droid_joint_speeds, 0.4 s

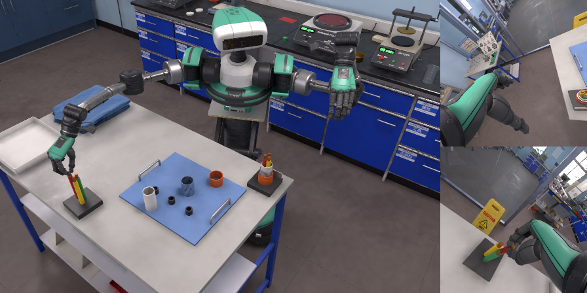R joints 104 50 -84 41 -103 60 -165, 697 -529 1002, 6 2 -100, 92 -38 5, 2, tips 15 35 124, 23 52 125, 5 53 125, -11 43 56, -22 42 51. L joints 104 63 -35 94 76 -115 21, 460 380 1245, 0 0 -100, -100 0 0, 96, tips 15 12 123, 21 -106 124, 4 -106 125, -13 -107 122, -28 -104 102. Torso joints 208. Base. Camera 1548 201 1932, -75 -14 -64, -19 98 0

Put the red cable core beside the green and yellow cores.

[-0.05, 0.02, 0.00, 0.03, 0.00, -0.04, 0.02, 1.00, 0.000, 0.000, 0.000, 0.000, 0.000, 0.000, 0.000, 0.000, 0.000, 0.000, 0.000, 0.000, 0.000, 0.000, 0.000, 0.00, 0.00, 0.00, 0.00, 0.00, 0.00, 0.00, 0.00, 0.000, 0.000, 0.000, 0.000, 0.000, 0.000, 0.000, 0.000, 0.000, 0.000, 0.000, 0.000, 0.000, 0.000, 0.000, 0.000, 0.000, 0.000, 0.000]
